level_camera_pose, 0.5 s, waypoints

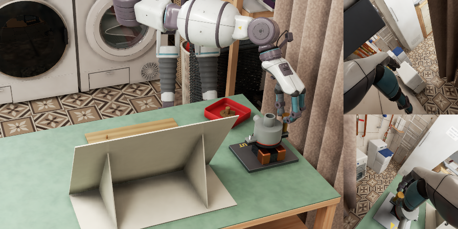R 359 893 1433, 1 100 1, 49 0 -87, 16, tips 20 41 152, 34 79 154, 9 77 153. L 944 836 1780, 0 100 0, -12 0 99, 119, tips 21 13 152, 30 -130 154, 6 -130 154. Camera 1035, 1 53 85, 100 -2 0
R590723608501600501549500413016t500500500i500500500m500500500 L736709695500600500488500599119t500500500i500500500m500500500

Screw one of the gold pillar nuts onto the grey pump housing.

R590723608500600500481500402001t505522492i498488496m500492496
